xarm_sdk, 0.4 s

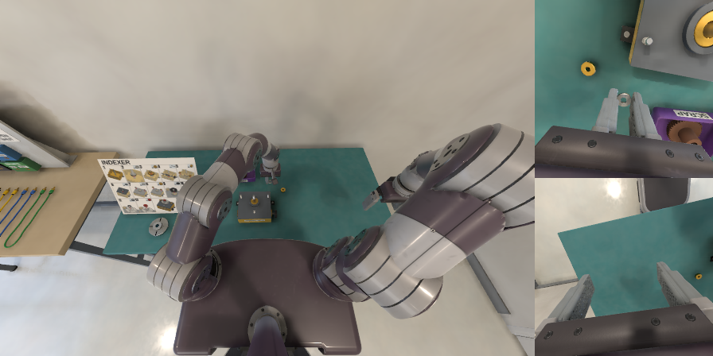R 267 -393 305, 0 0 -100, 0 100 0, 94. L 503 -16 88, 1 0 -100, -3 100 0, 21. Base. Head 0 57. Camera 13 -2 873, 54 0 -84, 0 -100 0
right.set_servo_cartesian([266.6, -393.1, 304.7, 179.8, 0.2, -180.0])
right.set_gripper_position(850)
left.set_servo_cartesian([502.8, -16.4, 88.5, -179.8, 0.4, -178.5])
left.set_gripper_position(188)
base.move(0.0, 0.0, 0.0)
head.move(-0.1, 57.0)

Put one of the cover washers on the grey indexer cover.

right.set_servo_cartesian([266.5, -393.0, 304.8, 179.8, 0.2, -180.0])
left.set_servo_cartesian([434.7, -7.7, 117.7, -180.0, -0.3, -178.5])
left.set_gripper_position(141)
base.move(0.1, -0.2, 0.0)
